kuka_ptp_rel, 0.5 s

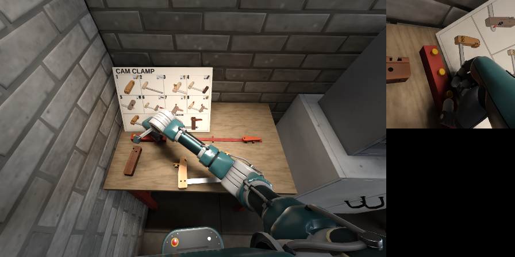R joints 33 2 -50 79 20 -64 12, 545 148 26, -1 0 -100, 78 63 -1, 12, tips 17 28 106, 17 67 107, 6 43 74, -10 40 66, -21 39 59. Torso joints 795. Base. Head -5 55. Camera 125 -7 675, 57 -5 -82, -8 -100 0

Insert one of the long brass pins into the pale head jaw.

GRIP(5.3)
SET_thumb({thumb_x 0.0, thumb_y 5.2, thumb_z -0.1})
SET_index({index_x 0.5, index_y -6.5, index_z 0.0})
SET_ring({ring_x 0.0, ring_y -0.1, ring_z -1.0})
SET_little({little_x -0.9, little_y 0.0, little_z -0.3})
